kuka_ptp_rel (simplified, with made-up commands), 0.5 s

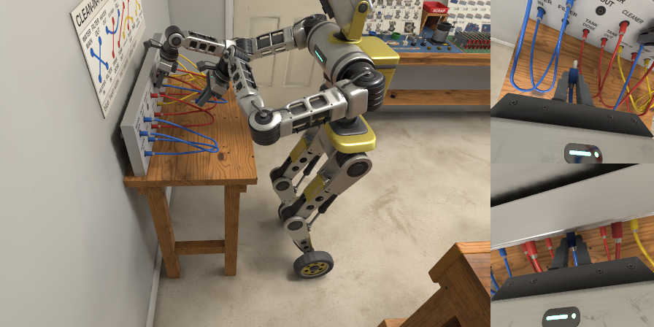R joints 63 19 -32 58 31 -88 19, 665 -256 943, 40 -3 -92, -8 -100 0, 15. L joints 74 11 -74 99 43 -92 81, 501 -43 986, 56 -12 -82, -1 -99 14, 15. Torso joints 409. Base. Camera 512 921 1590, -14 -71 -69, -99 15 4

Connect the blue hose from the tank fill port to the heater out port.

R: PTP_REL {A1 0.90, A2 2.30, A3 1.60, A4 9.21, A5 1.43, A6 -8.91, A7 2.21}
R: GRIP(30.4)
L: PTP_REL {A1 -0.01, A2 -0.02, A3 -0.01, A4 -0.14, A5 0.01, A6 0.08, A7 -0.07}
L: GRIP(0.0)
